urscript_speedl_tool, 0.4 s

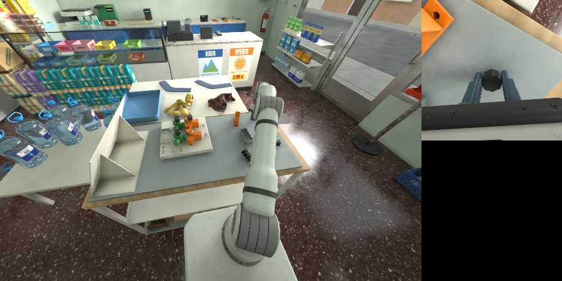R 308 642 795, 0 100 0, 75 0 67, 31. Base. Camera 678, 0 75 67, 100 0 0

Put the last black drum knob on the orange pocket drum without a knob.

speedl(in_tool([0.037, -0.146, -0.176, -0.01, 0.00, -0.88]), a=5)
rq_move(216)
set_base([0.000, 0.000, 0.000])
